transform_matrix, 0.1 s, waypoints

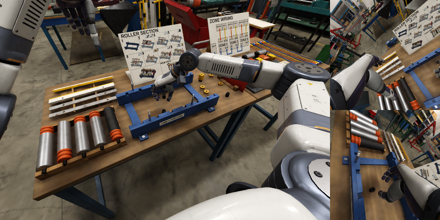R 569 -255 105, 0 -1 -100, 64 77 -1, 34, tips 15 22 125, 23 71 125, 6 71 126, -10 41 66, -21 39 60. L 623 -51 391, 0 0 -100, -100 0 0, 96, tips 15 12 123, 21 -106 124, 4 -106 125, -13 -107 122, -28 -104 102. Base. Camera 122 -37 547, 61 -31 -72, -45 -89 0
right matrix: -0.767 0.641 -0.004 0.569 0.641 0.767 -0.005 -0.255 -0.001 -0.006 -1.000 0.105; gripper: 0.034; thumb: 0.015 0.022 0.125; index: 0.023 0.071 0.125; middle: 0.006 0.071 0.126; ring: -0.010 0.041 0.066; little: -0.021 0.039 0.060
left matrix: 0.001 -1.000 -0.002 0.623 -1.000 -0.001 0.001 -0.051 -0.001 0.002 -1.000 0.391; gripper: 0.096; thumb: 0.015 0.012 0.123; index: 0.021 -0.106 0.124; middle: 0.004 -0.106 0.125; ring: -0.013 -0.107 0.122; little: -0.028 -0.104 0.102
base: 0.000 0.000 0.000

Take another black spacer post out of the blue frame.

right matrix: -0.766 0.643 0.000 0.569 0.643 0.766 -0.004 -0.255 -0.002 -0.004 -1.000 0.065; gripper: 0.035; index: 0.023 0.072 0.125; little: -0.021 0.039 0.059
left matrix: 0.001 -1.000 -0.001 0.623 -1.000 -0.001 0.001 -0.051 -0.001 0.001 -1.000 0.391
